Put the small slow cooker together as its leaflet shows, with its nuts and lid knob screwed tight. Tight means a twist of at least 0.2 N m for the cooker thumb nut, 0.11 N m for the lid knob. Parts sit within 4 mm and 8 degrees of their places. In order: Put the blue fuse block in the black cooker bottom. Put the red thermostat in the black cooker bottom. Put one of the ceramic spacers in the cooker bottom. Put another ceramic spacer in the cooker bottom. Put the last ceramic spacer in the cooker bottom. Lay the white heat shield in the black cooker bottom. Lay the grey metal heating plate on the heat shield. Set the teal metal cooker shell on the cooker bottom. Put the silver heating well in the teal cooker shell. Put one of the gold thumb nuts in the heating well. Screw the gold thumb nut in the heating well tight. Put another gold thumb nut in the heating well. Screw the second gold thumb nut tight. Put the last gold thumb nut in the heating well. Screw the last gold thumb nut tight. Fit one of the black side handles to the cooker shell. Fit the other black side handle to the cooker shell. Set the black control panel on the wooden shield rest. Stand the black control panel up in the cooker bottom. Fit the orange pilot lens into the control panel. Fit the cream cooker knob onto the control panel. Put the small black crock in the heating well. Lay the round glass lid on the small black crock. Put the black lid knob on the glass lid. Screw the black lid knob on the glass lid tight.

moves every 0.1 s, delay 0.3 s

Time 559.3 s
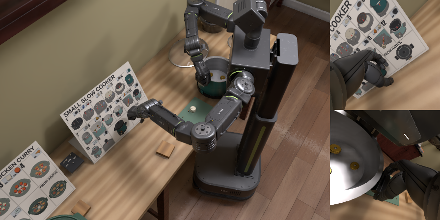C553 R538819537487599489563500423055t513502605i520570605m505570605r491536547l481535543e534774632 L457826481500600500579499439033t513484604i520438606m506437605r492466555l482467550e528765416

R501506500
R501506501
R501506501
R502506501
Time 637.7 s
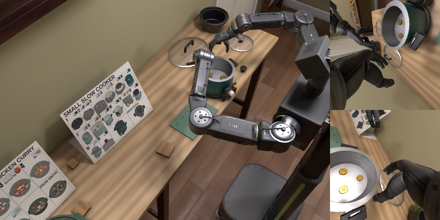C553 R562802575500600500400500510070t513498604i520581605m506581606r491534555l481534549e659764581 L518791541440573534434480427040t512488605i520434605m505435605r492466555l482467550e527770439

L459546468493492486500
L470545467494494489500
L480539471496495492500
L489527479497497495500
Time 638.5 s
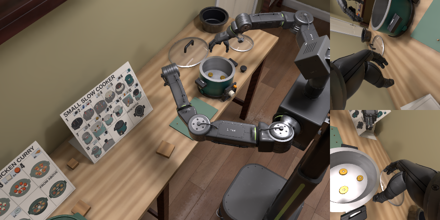C553 R562802574500600500400500510070t513498604i520581605m506581606r491534555l481534549e659764581 L495812526459590516441487421040t512488605i520434605m505435605r492466555l482467550e526780435

hold
hold
hold
L502499499
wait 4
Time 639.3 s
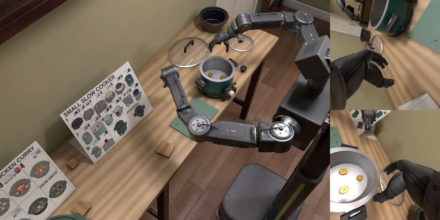C553 R562802574500600500400500510070t513498604i520581605m506581606r491534555l481534549e659764581 L495813526459590516441487421040t512488605i520434605m505435605r492466555l482467550e526780435

B504496496
B511488489
B518480482
B524473476
B530466470
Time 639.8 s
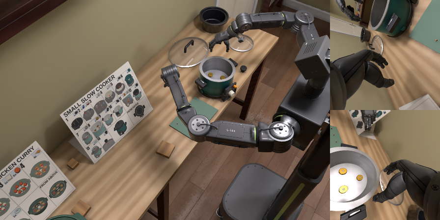C553 R563801577500600501401500511070t513498604i520581605m506581606r491534555l481534549e661764584 L496813529459590517440487421040t512488605i520434605m505435605r492466555l482467550e526780439

L502499501500500500500 B535459465
B539454460
B542450457
B544448454
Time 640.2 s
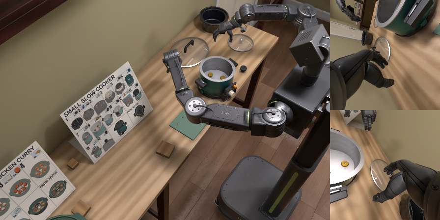C553 R572802603501600500402501519070t513498604i520581605m506581606r491534555l481534549e670764600 L501813561461590520433487427040t512488605i520434605m505435605r492466555l482467550e524780468

B545447453
B545447453
B544448455
B542451457
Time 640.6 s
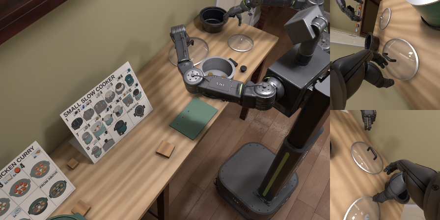C553 R591802640500600500405501532070t513498604i520581605m506581606r491534555l481534549e688764624 L516813608464590525424487436040t512488605i520434605m505435605r492466555l482467550e525780512

B539455461
B534460465
B529466470
B523473476
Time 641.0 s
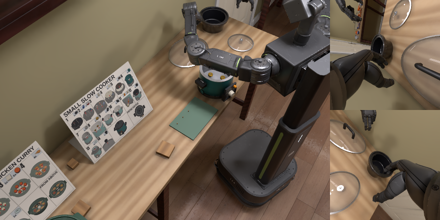C553 R614802673500600500410500544070t513498604i520581605m506581606r491534555l481534549e708764645 L535813651467590529417487446040t512488605i520434605m505435605r492466555l482467550e532780554

B517481483
B510489490
hold
hold
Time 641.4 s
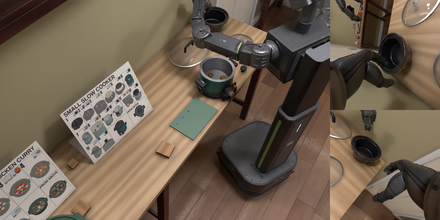C553 R630802690500600500414500550070t513498604i520581605m506581606r491534555l481534549e721763655 L549813674469590531413487453040t512488605i520434605m505435605r492466555l482467550e539780577

hold
hold
hold
hold
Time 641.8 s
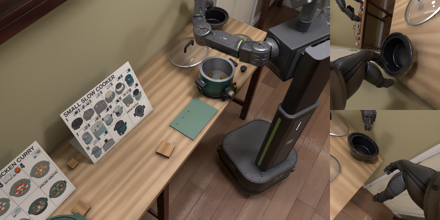C553 R630802691500600500414500551070t513498604i520581605m506581606r491534555l481534549e722763656 L550813675470590532413487453040t512488605i520434605m505435605r492466555l482467550e540780580

hold
hold
hold
Rm500497499
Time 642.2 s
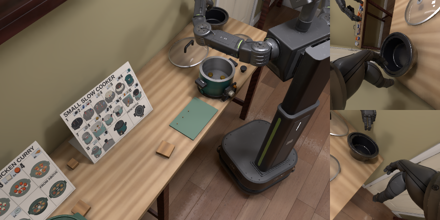C553 R631802692500600500414500551070t513498604i520581605m506581606r491534555l481534549e722764656 L550813676470590532413487453040t512488605i520434605m505435605r492466555l482467550e540780580

Rt500497500i498503500m499484495
Rt500494500i495506500m499464481
Rt500493499i494507499m499462466
Rt500495499i495505499m500474464
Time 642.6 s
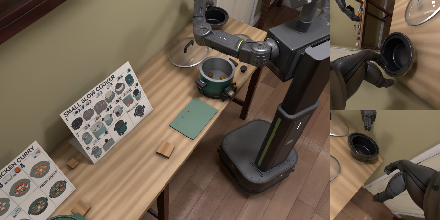C553 R631802691500600500414500551069t513497604i519582605m505575604r491534555l481534549e722764656 L550813676470590532413487453040t512488605i520434605m505435605r492466555l482467550e540780580

Ri498502499m500491479
Ri499501500m501498491
Rm501500496
hold
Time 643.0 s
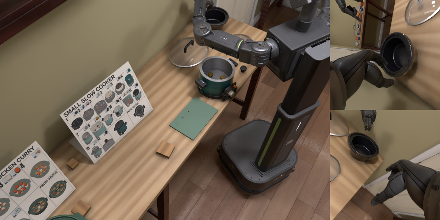C553 R631802691500600500414500551060t513490603i513588604m505537566r491534555l481534549e722764656 L550813676470590532413487453040t512488605i520434605m505435605r492466555l482467550e540780580

hold
Lt500501500i499498501m500502499
Lt501507501i498491502m499514492
Lt501516500i496483500m499522479
Lt500520499i495482499m500525467
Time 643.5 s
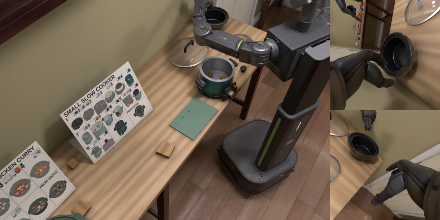C553 R631802691500600500414500551061t513490603i513589604m506537563r491534555l481534549e722764656 L550813676470590532413487453040t512488605i520434605m505435605r492466555l482467550e540780580

Lt500516498i495486497m502514467
Lm501506481
Lm500502493
Lm500500496
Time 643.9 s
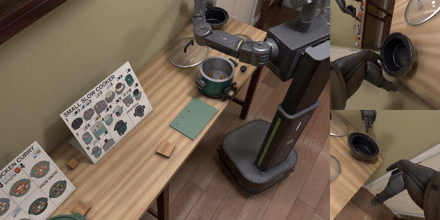C553 R631802691500600500414500551061t513490603i513589604m506537563r491534555l481534549e722764656 L550813676470590532413487453056t512507604i515414605m505462572r492466555l482467550e540780580

Rt500501501i499494502l501499501 Lt500499500i499505501m500500497
R496501499502497499500t500507501i499488501 L500501499t500494501i499512501
R492503499503493499500t500511501i499485501 L500502499t500488501i500516501
R483506498506488498500t500512501i500489500 L500504499t500485501i500513501
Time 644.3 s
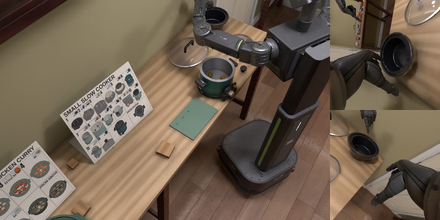C553 R631802691500600500414500551060t513490603i513588604m506537563r491534556l482533549e722764656 L550813676470590532413487453059t513510603i513412604m505463563r492466555l482467550e540780580

R475509498508483497500i500490500 L500505498t500488500i500513500
R468512498510481497500t500505499 L500506498t500489500i500505500
R464513499510479496500t500504498 L499507498t500495500i500504500
R463513499510479496500t500508499i500495500 L499508499t500496500i500503500
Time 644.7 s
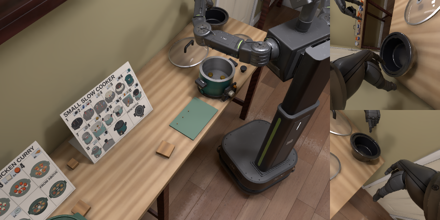C553 R627804691502600505409500541039t513503606i512572605m506537563r491534556l482533550e718764657 L550814676470590532413487453035t513495605i512430606m505463563r492466555l482467550e540780580

R462513499511479496500t500506500i500499500 L500509499t500497500i500503500
R461513498511479497500i501493499r500500499l500500499 L500510498t500497500
R461513498511478497500i500499500r500499500l500501500 L500510498t500499500i500503500
R461512498511478497500t500504500l500501500e462504504 L500509498t501494499i501508499m500500499r500500499l501500499
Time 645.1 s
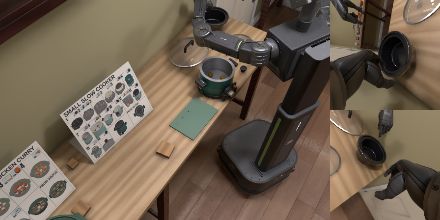C553 R615808692504599516402501520029t513510604i512565606m506537563r491534556l482533550e708766660 L550817676470590532413487453027t513489605i513435605m505464563r492466555l482467550e540782580

R462512499511479497500t500507499i500495499m500500499r500500499l501500500 L500508499t500500499i500501500m500499500r500500501l501500500
R462512499511479497500t500501500i500501500m500499500r500501500l500499500 L500508499t500499500i500498500m500500501r500500501
R463512498511479497500t500501500i500501500 L501507499m500500501
R466514498511479497500 L501506498
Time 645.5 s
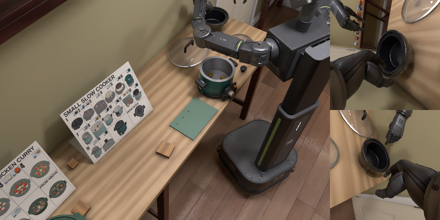C553 R603812692503596528400504496024t513513604i513563605m506537562r491533555l482533550e696767662 L549820676470590532413487453020t513485604i513440605m505463562r492466555l482467550e540783579

R469517499510479497500 L501505498i500499500
R476521499508483497500 Lr500500499
R484523499506488498500r500499500 L501502499
R492519498504493499500 L501501499
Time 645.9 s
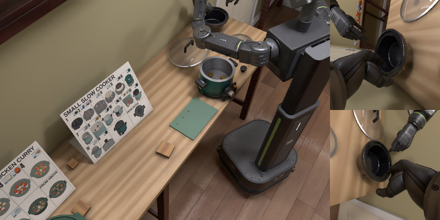C553 R591817693498592539404509474023t513514604i513564605m506536562r492534556l482532550e685770662 L549822676470590532413487453023t513486604i513436605m505463563r492466556l482467550e540785579

hold
hold
R501501499
hold
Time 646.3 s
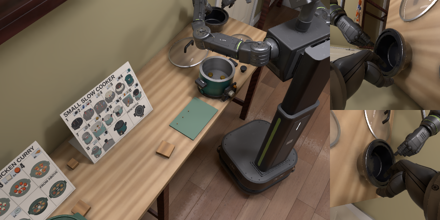C553 R587823693496590543407513464023t513514604i513564605m506536563r492533556l482532550e680774661 L549823676470590532413487453023t513486605i513436605m505463563r492466555l482467550e540785579

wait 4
R502499499
L501499499
hold
hold
R501506499 L502506499
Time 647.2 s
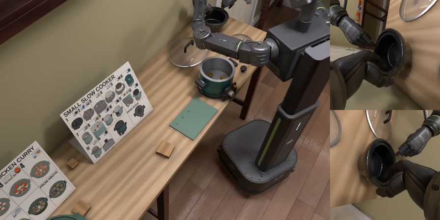C553 R587823693495590544408513464023t513514604i513564605m506536563r492533556l482532550e680774661 L549823676470590532413487453023t513486605i513436605m505463563r492466555l482467550e540785579

R501512499 L502513499501501500500
R501516499 L502517499
R501516499 L501517499
R501515498 L501515499
R501513498 L501512499
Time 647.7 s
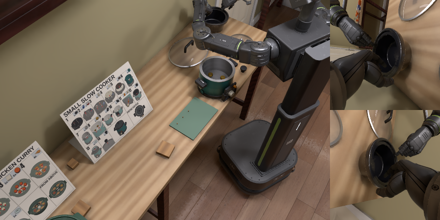C553 R587826693495590544408513464023t513514604i513564605m506536563r492533556l482532550e680776661 L550826676470590532412487454023t513486605i513436605m505463563r492466555l482467550e540787579

L501508498
R501504499
hold
hold
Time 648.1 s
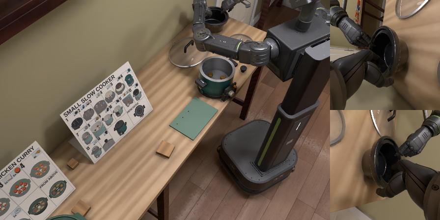C553 R587831693495590544408513464023t513514604i513564605m506536563r492533556l482532550e680778661 L550831676470590533412487454023t513486605i513436605m505463563r492466555l482467550e541789579

hold
Rt500503500i500497500 Lt500497500i500503500
Rt500505500i500495500 Lt500495500i500505500
Lt500495500
Rt500504500i500495500 Lt500495500i500505500
Rt500504500i500495500 Lt500496500i500505500
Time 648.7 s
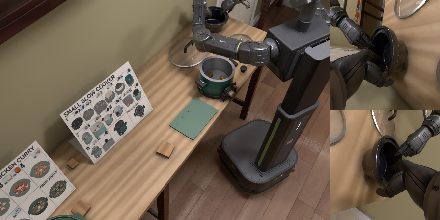C553 R587831693495590544408513464021t513515604i513562605m506536562r492533556l482532550e680778661 L550831676470590533412487454021t513484605i513437605m505463563r492466555l482467550e541789579

Rt500504500i500495500 Lt500496500i500505500
Rt500504500i500495500 Lt500496500i500505500
Rt500504500i500499500 Lt500496500i500505500
Rt500504500 Lt500496499i500505499m500500499
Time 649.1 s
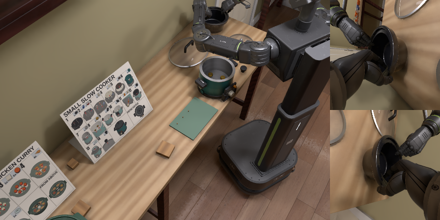C553 R587831693495590544408513464013t513521605i513556605m506536562r492533556l482532550e680778661 L550831676470590533412487454013t513479605i513443605m505463563r492466555l482467550e541789579

Rt501510498i502489497m500500499r500500499 Lt501485495i502515494m500500498r500500498l500500498
Rt502520493i504477492m500500497r500500498l501501498 Lt502475490i504525489m500500497
Rt503527488i506470486r500500497 Lt503472488i506527487r500500497
Rt503527488i505471486m500500497 L501499499t503471488i505527487m500500497l501500498
Rt503528488i505471486m500500497r500500498l500500498 Lt502472488m500500497r500500498
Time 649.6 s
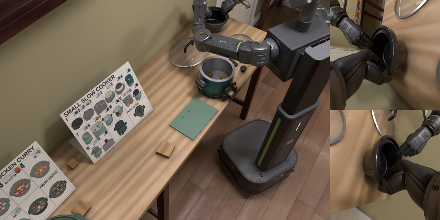C553 R587831693495590544408513464008t513525605i513554606m506536561r492533555l482533549e680778661 L550831676470590533412488454008t513476604i513447605m505463561r492466554l482467549e541789579

Rr500500498 Lr500500498l501500498
Rm500500497r500500498l500500498 Lm500500497r500500498l500500498
hold
Rm500500497r500500498l501501498 Lm500500497r500500498l500500498
hold
R501498499e497497500 L501498499
